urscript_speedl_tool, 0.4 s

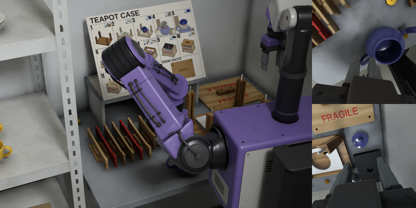R 445 921 1707, 0 100 0, 92 0 40, 55. L 58 1015 1346, 0 100 0, 95 0 -31, 20. Base. Camera 1133, 0 54 84, 100 -1 0

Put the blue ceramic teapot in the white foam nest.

speedl(in_tool([0.000, 0.000, 0.000, 0.00, 0.00, 0.00]), a=5) # right
rq_move(105) # right
speedl(in_tool([0.037, 0.075, -0.008, 0.00, 0.01, 0.63]), a=5) # left
rq_move(201) # left
set_base([0.000, 0.000, 0.000])
